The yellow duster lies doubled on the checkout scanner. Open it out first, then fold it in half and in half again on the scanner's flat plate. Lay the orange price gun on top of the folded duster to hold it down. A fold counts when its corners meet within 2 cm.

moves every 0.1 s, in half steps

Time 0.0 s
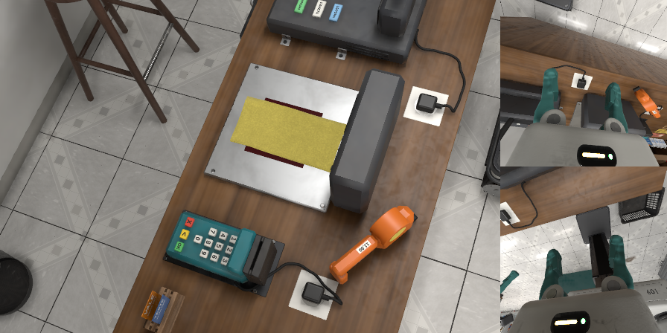C568 R595743473500600500538500593072e664654484 L589762394501600500462500407072e638650405

R504498502 L502498502
L498498502500498502500
L482496504503492506500
L456494508505478514500
L423490513510464523500
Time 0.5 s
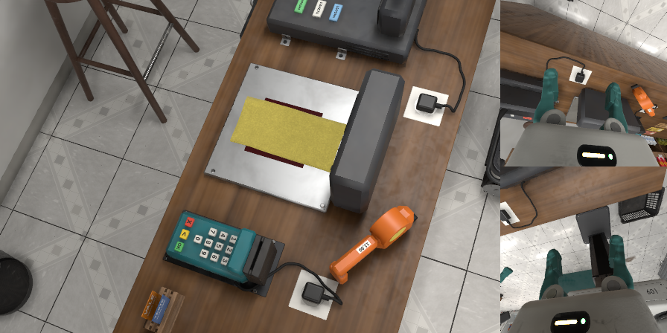C568 R596743473500600500538500593072e664653484 L582762395494600502472501404072e637650405

L389486515515448531500
L361478516521434540500
L336466512528420548500e454524502
L316452506537408553500
L305440498545398556500
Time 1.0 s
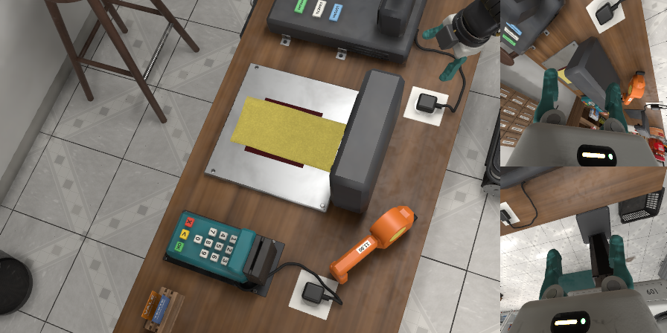C568 R596743473500600500538500593072e664653484 L542755398455589508533525409072e626656404

L302430489555390560500
L312422480563386561500
L331420472572384562500
L353424468579384561500e443558511
L381436468587388559500e446564505
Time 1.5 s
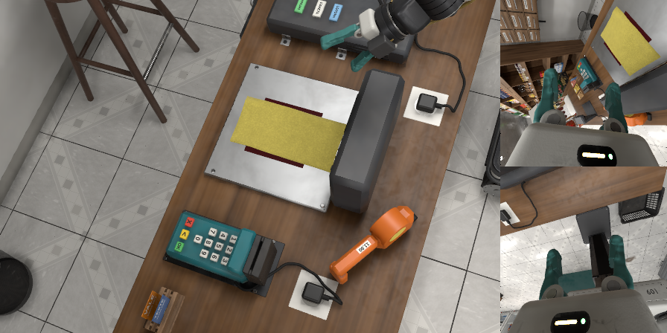C568 R595743473500600500538500593072e664653484 L498738391419557485557582501072e611669408

L407454470591392554500e450568504
L428468478593402552500e453572514
R502498500 L449486494590410547500e458572524
L469504509590418541500e462570525
L484518521583428533500e472564524
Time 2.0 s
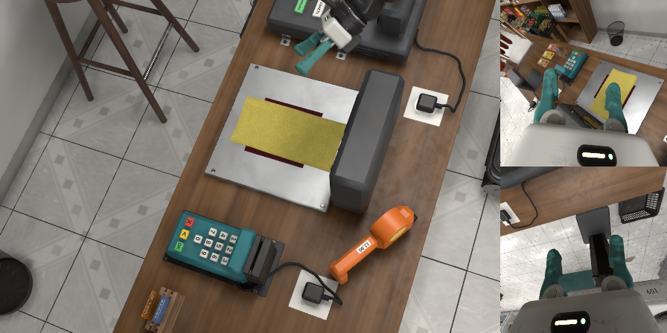C568 R595743473500600500538500593072e664653484 L483735389423549460490553584072e600685411

L493528531577436528500e478562522
L499530536566448520500e481554518
L505528536553460514500e485544513
L507522534541470509500e491536511
L506514524529480506500e495528506
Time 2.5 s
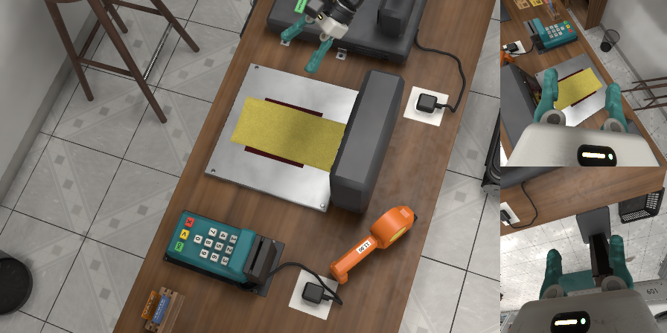C568 R595743473500600500538500593072e664653484 L483742397432560459451504587072e596696415

L505506514516490503500
hold
hold
hold
hold
L506496501
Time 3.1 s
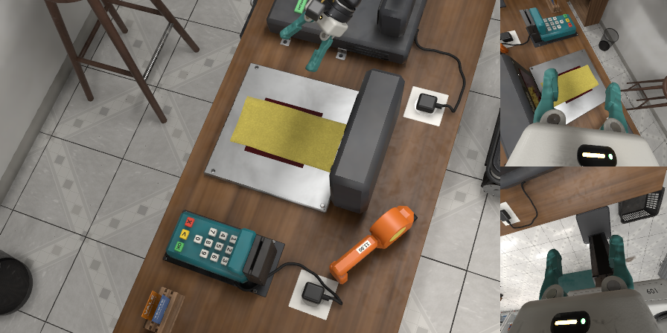C568 R595743473500600500538500593072e664653484 L483743398433562460449500586072e596698415

L510494503
hold
hold
hold
hold
L506498503500500500460
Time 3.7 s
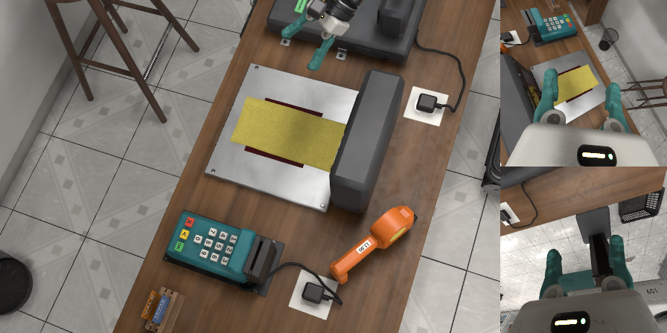C568 R595743473500600500538500593072e664653484 L483742398433562460449500586072e596696416

L509496507500500500460
L509496511500500500460
L509496511
L506498505500500502472
hold
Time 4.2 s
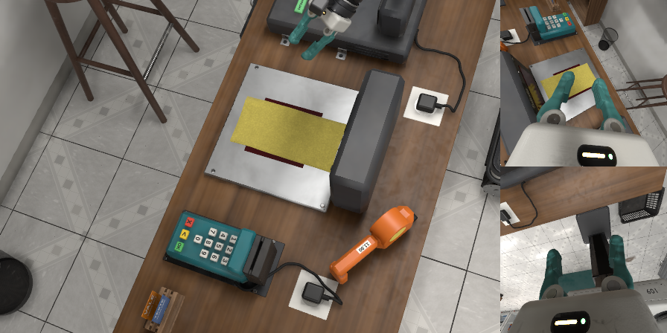C568 R595743473500600500538500593072e664653484 L484742400432562460449500586028e597695417

hold
L504496502
hold
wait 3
R504504502 L504502502
R504512502e498514500 L504510502e498520500
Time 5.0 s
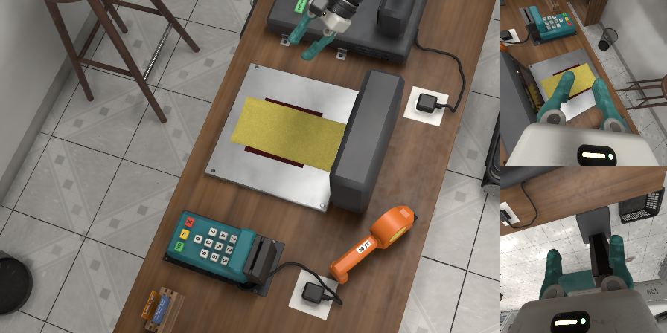C568 R596744473500600500538500593072e664653484 L484743400432562460449500586028e597695417

R504524502e498528500 L504522502e498532500
R502532502e498540500 L506532501e498542500
R502540502e498544500 L504538502e498548500
R502550502e496548498 L504548502e498554500
R504554500e494548499 L504552500e496556500
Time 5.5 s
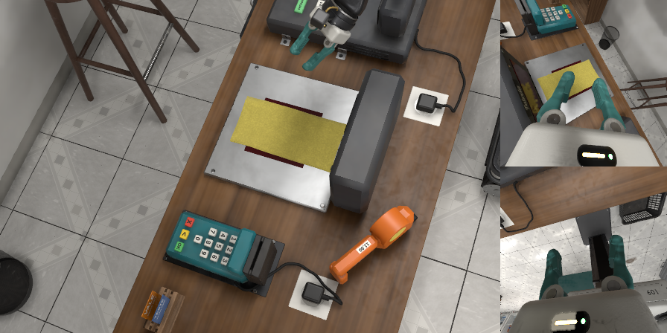C568 R595755473500600500538500593072e664663484 L484754400432562460449500586028e597704417

R504552500e494548499 L506552499e498554500
R504546502e496548500 L504546502e498552500
R502542502e498546500 L504540502e498550498
R504542502e498546500 L504540502e498550498
R504544502e498548498 L506542501e498552500
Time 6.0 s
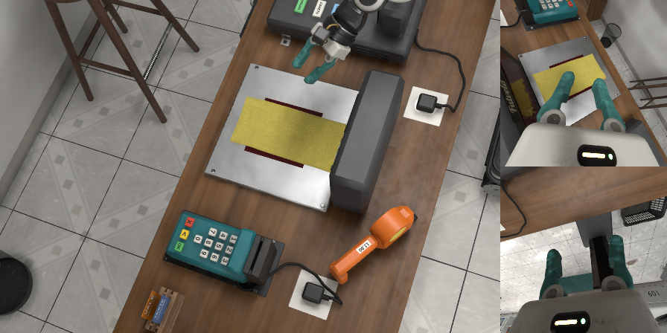C568 R596767473500600500538500593072e664675484 L484766399432562460449500586028e597716417

R502546502e498548500 L504544502e498554500
R502546502e496548500 L504544502e498552500
R502546502e496546500 L504546500e498552498
R504542500e498544498 L504542502e498550500
R504538500e500544500 L504538502e498548500
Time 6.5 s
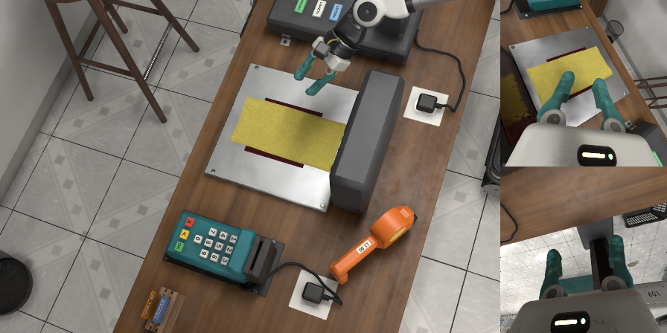C568 R595779473500600500538500593072e663686484 L484778400432562460449500586028e597728417

R504540502e500544500 L504538502e498548500
R502542502e498546500 L504540502e498550498
R502546502e496546498 L504544502e498550498
R502544500e496546500 L504542500e498550500
R502544502e498546500 L504542500e498550500
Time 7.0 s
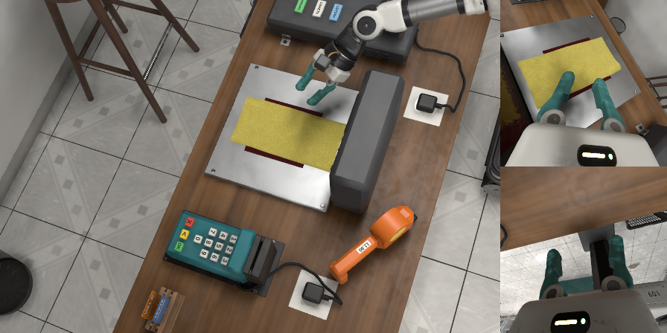C568 R595790473500600500538500593072e663698484 L484789399432562460449500586028e597739417

R502540502e500546500 L504540502e498550500
R504542502e498546500 L504542502e498550498
R504542500e498544500 L504540502e498548500
R502540500e498544500 L504536500e498546500
R502532502e502542500 L504530502e500544500
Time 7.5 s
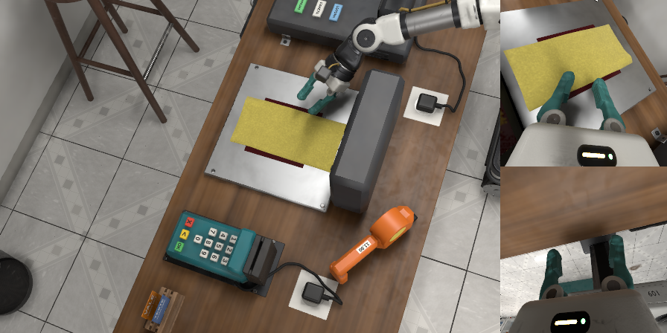C568 R595801473500600500538500593072e664709484 L484800399432562460449500586028e597751417

R502522502e504534500 L504520502e500536498
L504510502
R502502500
L504498500
hold
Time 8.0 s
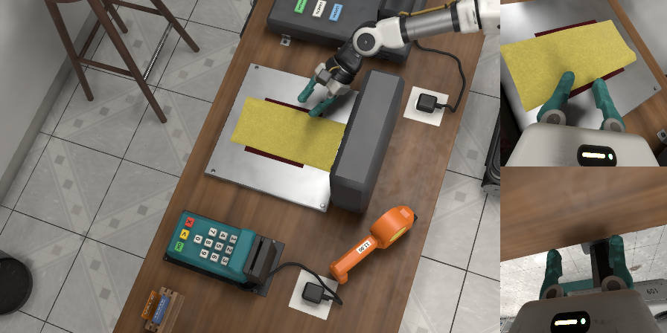C568 R595803473500600500538500593072e664713484 L484802399432562460449500586028e597754417

hold
hold
L502502498498498500495
L499506494498496502500
L495514488498494502500
L493516485496492504505
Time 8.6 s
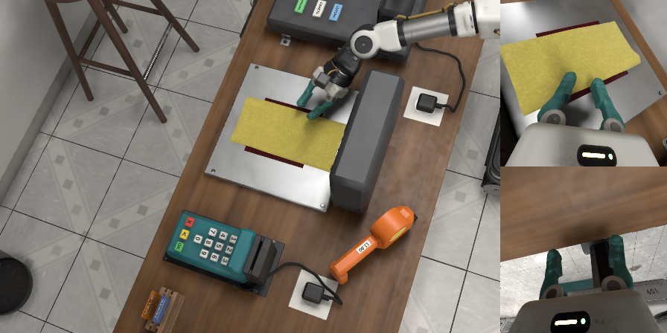C568 R595803473500600500538500593072e664713484 L483804398433561457446500584023e596758417

L493518485496494504500
L495514488496494504500
L499510490496496504500
L501506494
hold
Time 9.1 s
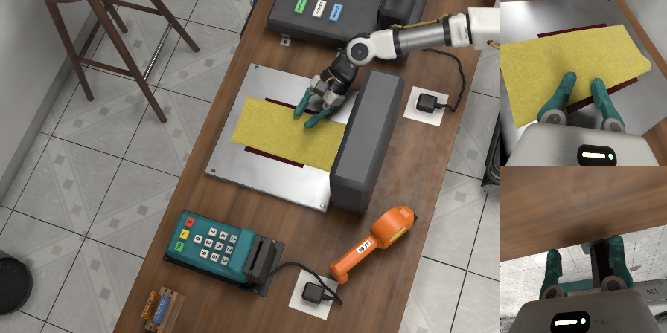C568 R595803473500600500538500593072e664713484 L481808395433558453443501582023e594767416

L502498502500498502500
hold
L504500502
hold
hold
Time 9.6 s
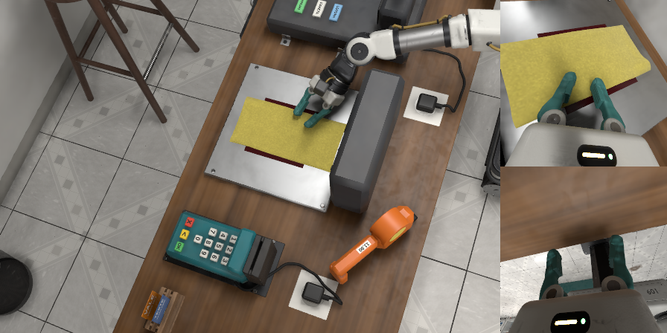C568 R595803473500600500538500593072e664713484 L481808395433557453442500582023e594769416

hold
L504502500
L504504500
L506506499
L504508500
L504510500
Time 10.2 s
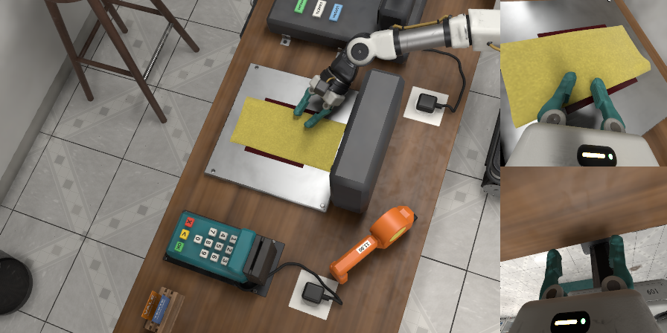C568 R596803473500600500538500593072e664713484 L481808395433557452442500582022e594770416

hold
hold
L504506500500500498500
L504504502
L507502507502502498500
L507500515502504496500
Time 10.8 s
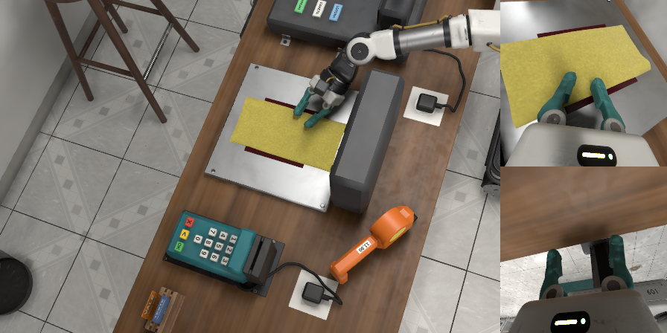C568 R595803473500600500538500593072e664713484 L481808395433557453443500582022e594768416

L508500525504506496500
L509500531503508494500
L509500533503508494500
L509500535503508494500
L509500535503508494500
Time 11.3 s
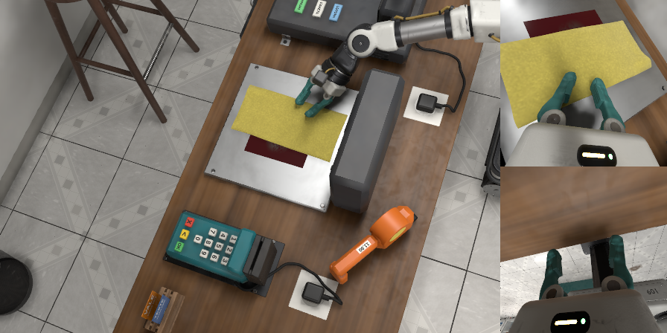C568 R595803473500600500538500593072e664713484 L482808403433561459448500585022e595764418

L509500535503508494500
L509500535503508494500
L509500535503508494500
L509500535503510494500
L509500533503508494500
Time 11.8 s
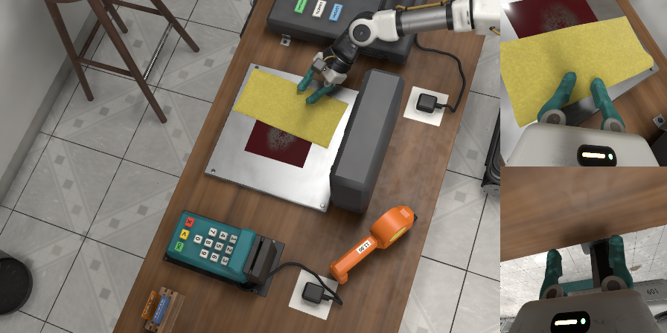C568 R595803473500600500538500593072e664713484 L484808411433566465454500589022e596761420

L508500527503508494500
L508500521
hold
L504500506
hold
hold
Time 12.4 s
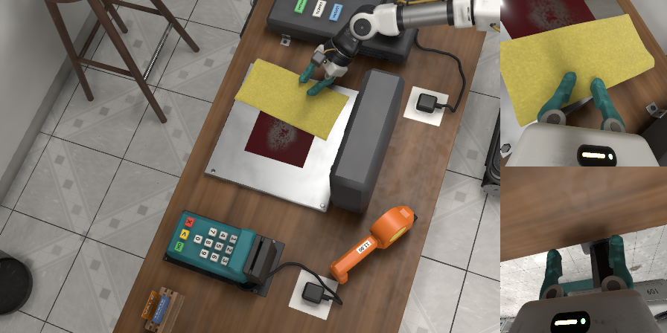C568 R595803473500600500538500593072e664713484 L484808416434568468457500590022e596760420

L504494500500500498518
L503486494500498500500
L508482473498488502500
R504498502 L514480453496478504500
L519484440497470506500
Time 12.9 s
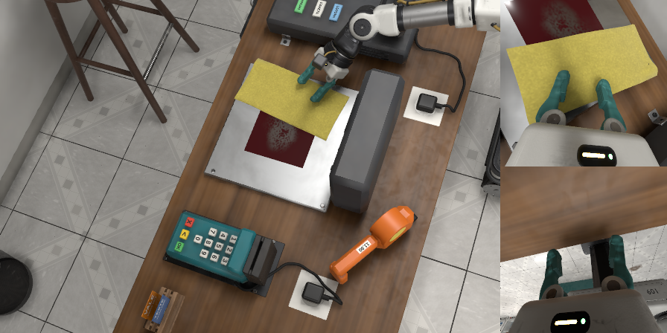C568 R595803473500600500538500593072e664713484 L485806411436567463451501587040e596759420

L521488436497466506500
L521494436495464506500
L521500440495464508500
L520502446495466508500
L520506452495470506500
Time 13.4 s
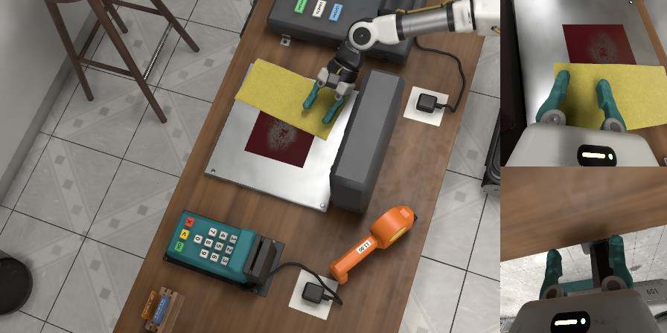C568 R596803473500600500538500593072e664713484 L489805395446562443427499568040e595761419

L515508467494480504500
L509510483
L506508496
L506504499
hold
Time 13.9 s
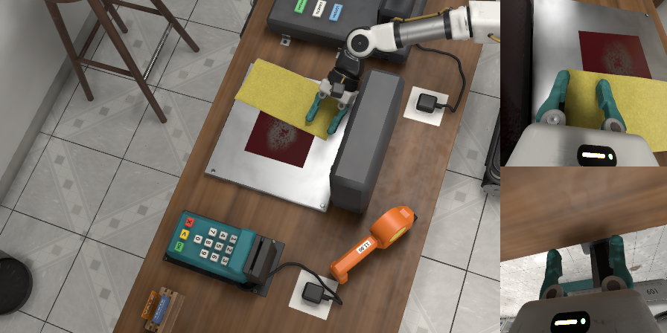C568 R596803473500600500538500593072e664713484 L491808390450559437421499562040e595765418

hold
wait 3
L504496500500500500504
L506494499
L508494499
L508496499
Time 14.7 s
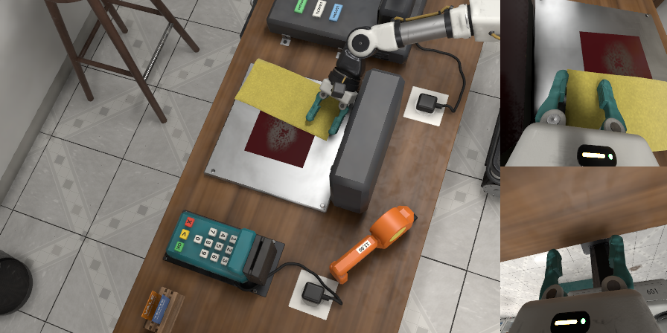C568 R596803473500600500538500593072e664713484 L491808390450559437421500562044e595763418

hold
L506500501
L504500502
hold
hold
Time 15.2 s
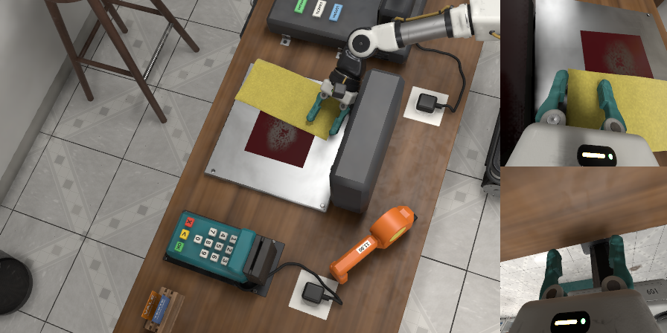C568 R596803473500600500538500593072e664713484 L491808390450559437421500562044e595763418

hold
L502498502500500500476
L500498504
hold
hold
hold
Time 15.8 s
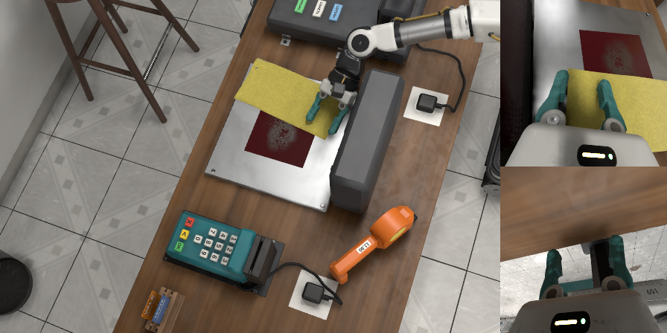C568 R596803473500600500538500593072e664713484 L491808390450560437421499562037e595764418

hold
hold
hold
L504494500
L504492500
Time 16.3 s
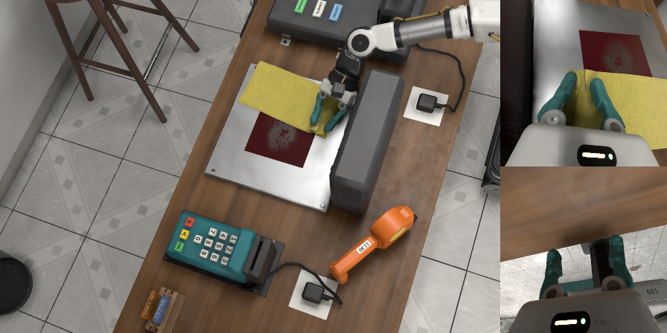C568 R596803473500600500538500593072e664713484 L491808390450560437421500562020e595764418

hold
L504494502
hold
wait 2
L504496502
L502494502
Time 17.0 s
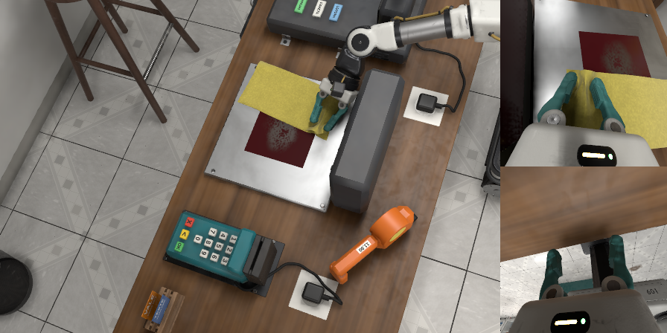C568 R596803473500600500538500593072e664713484 L491807390450560437421500562020e595764418

L502492502
hold
hold
hold
L504498502500500502480
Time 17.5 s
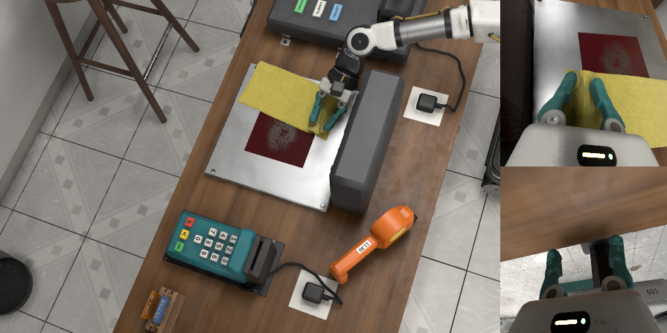C568 R596803473500600500538500593072e664713484 L491807390450560437421500562020e595765418

L502498504
hold
L502498504
L502496502
hold
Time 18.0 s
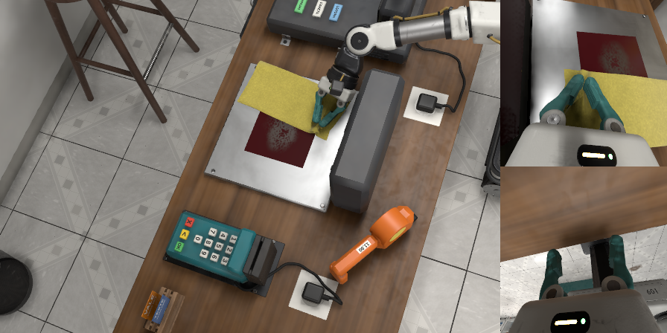C568 R596803473500600500538500593072e664713484 L490807391450559437421499562000e595766418

hold
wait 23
L504492502497504494500
L506486503493508491500
L506478503489514485500
L506472505486520481500
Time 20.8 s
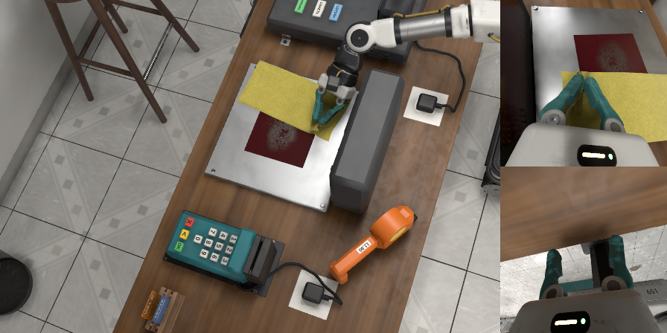C568 R596803473500600500538500593072e664713484 L490804391450560437426509567000e595765418

L509472507488522477500
L509470509488524475500
L509470511490524475500
L511472513492524475500
L511474515494526474500
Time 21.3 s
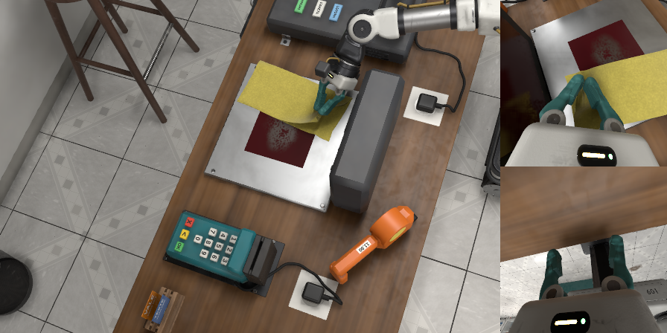C568 R596803473500600500538500593072e664713484 L492797394451565442447530579000e596759417

L513476515494526476500
L513474517496526476500
L514476521498526476500
L514480523500528478500
L514482523500528478500
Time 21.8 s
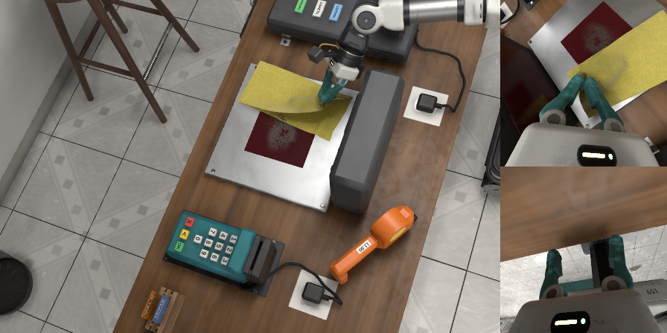C568 R596803473500600500538500593072e664713484 L494792399452573452474541588000e597752416

L516482523500528478500
L516484523500528480500
L514488519501524484500
L511490515501516488500
L507494509499508494500
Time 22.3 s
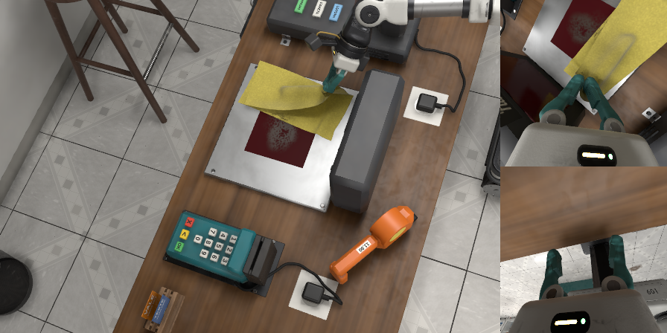C568 R596803473500600500538500593072e664713484 L496789404455580461498543590000e598749414

hold
hold
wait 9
L508496505502508496500
L511496513501516492500
L514492521501524486500
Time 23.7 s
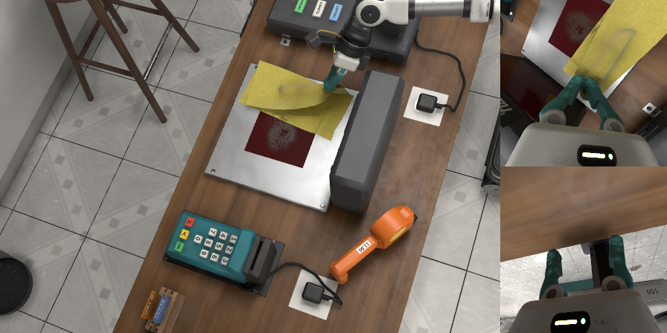C568 R596803473500600500538500593072e664713484 L497789405455582464504542590000e599748414

L516492529502530482500
L519494531502536482500
L519496531503536484500
L519498531503536484500
L518500529503536484500
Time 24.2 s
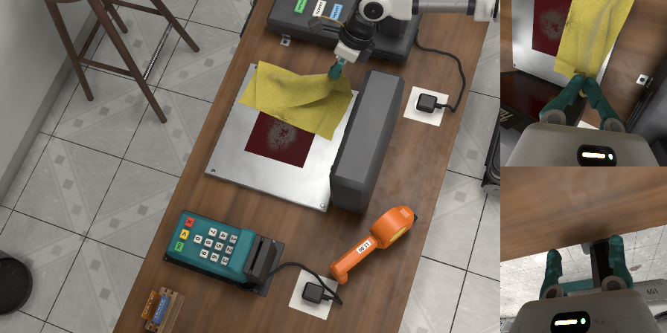C568 R596803473500600500538500593072e664713484 L500788412459589478537538585000e600745412

L518504529501536486500e497504486
L518506529501536486500e497506486
L516508527501536486500
L516510527501538488500
L516512525501538490500
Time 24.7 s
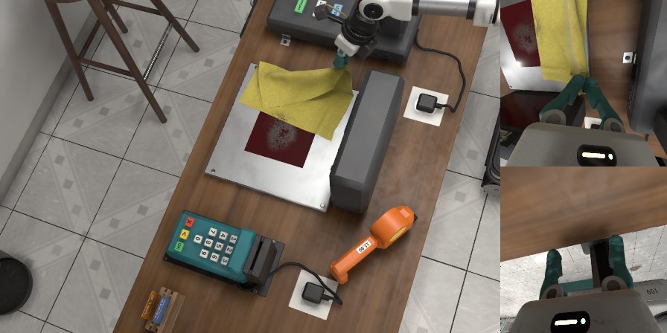C568 R596803473500600500538500593072e664713484 L504791419465593490566532568000e600746409

L516514523501538490500
L514516523499538490500
L514518521499538492500
L514520519497538494500
L511522517496538494500
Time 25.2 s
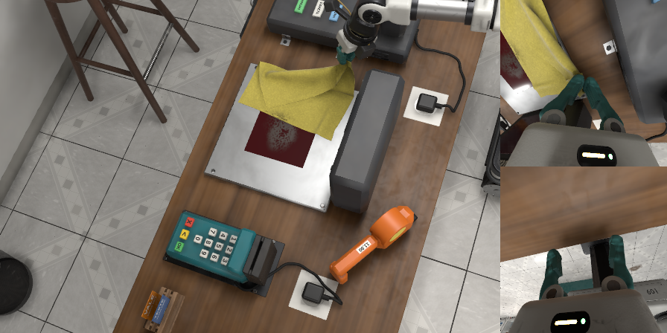C568 R596803473500600500538500593072e664713484 L507796424471596500587526541000e599747407

L511524515496538494500
L509524513496538496500
L509526509494538497500
L506526505492538499500
L506522503492530499500
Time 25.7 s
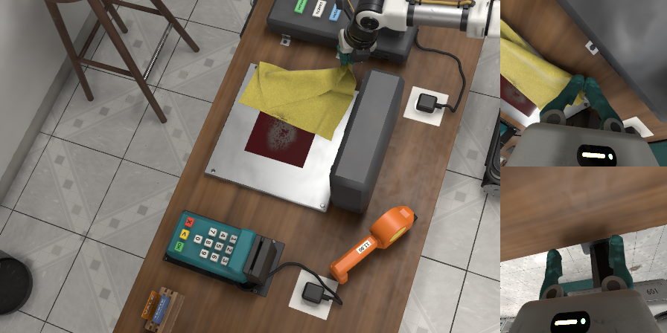C568 R596803473500600500538500593072e664713484 L508803427475597504597525508000e598750407

L504514504494522501500
L504506504498512500500
hold
hold
hold
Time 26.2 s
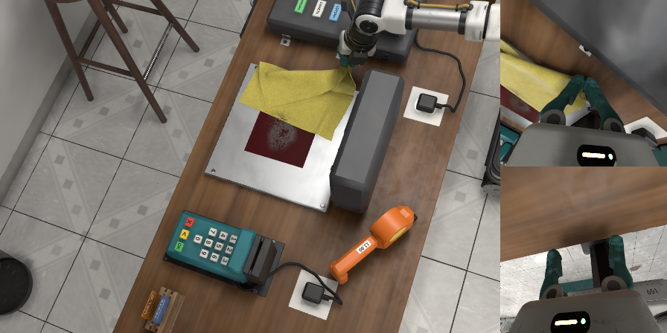C568 R596803473500600500538500593072e664713484 L508805427476597505597524497000e598751406

L510500505504498496500
L519502508507496491500
L525506512511492487500
L527510512513492487500
L525512510513496487500
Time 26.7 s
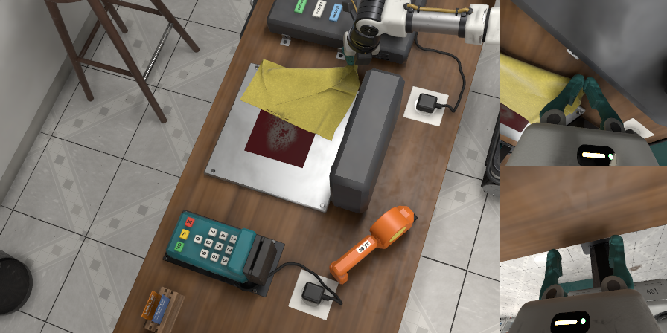C568 R596803473500600500538500593072e664713484 L513807429484598511599516504000e598751405

L521510508511498489500
L517510507507500491500
L514508505505500494500e497514490
hold
hold
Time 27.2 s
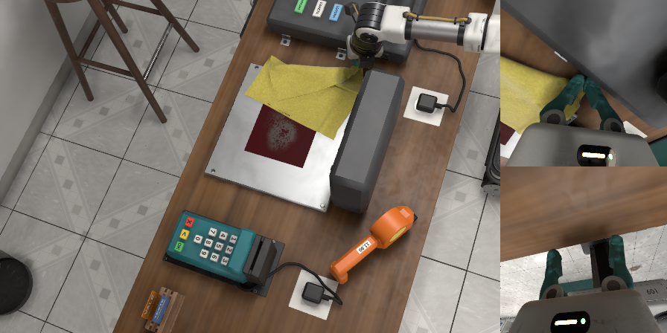C568 R596803473500600500538500593072e664713484 L515809430490598517599510505000e597753402

L504498502
hold
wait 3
L502498500
hold
hold
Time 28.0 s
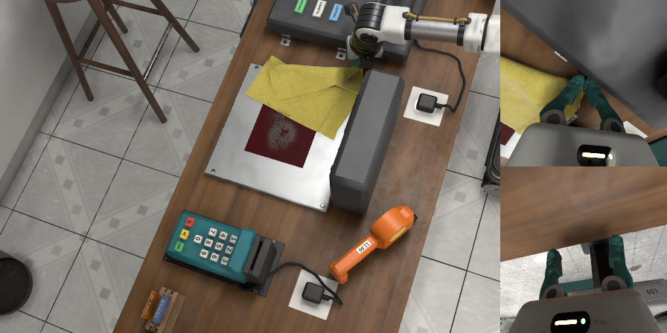C568 R596803473500600500538500593072e664713484 L515810430490598517599510505000e597753402

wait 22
L502498502500500500516
hold
L502496500
L502490498
L502486498498496502500
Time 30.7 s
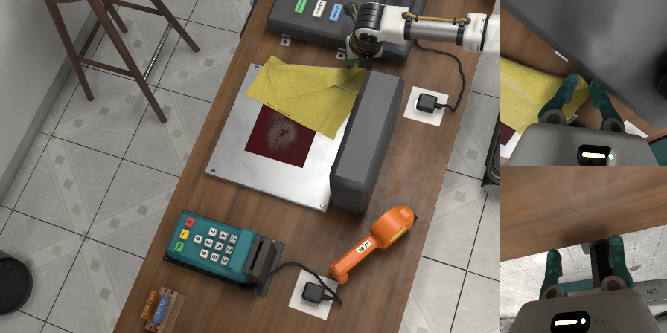C568 R596803473500600500538500593072e664713484 L515809430490598517599509505016e597754403

L498474496498486504500
L493466493501476506500
L489468493501468506500
L485476493501464508500
L483482493501462508500
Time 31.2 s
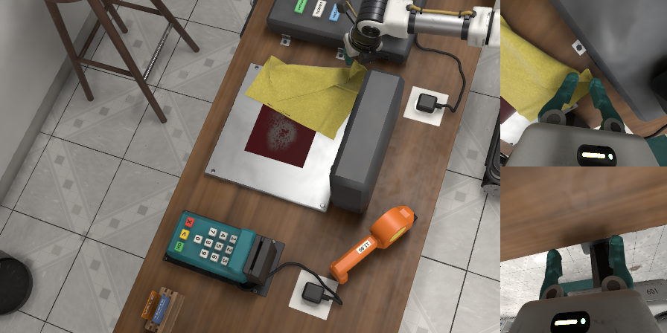C568 R596803473500600500538500593072e664713484 L512803428482597513596514526016e598750403

L483484493503462508500
L481482494503462510500
L481484492503464510500
L483484491501464510500
L483484491501462510500
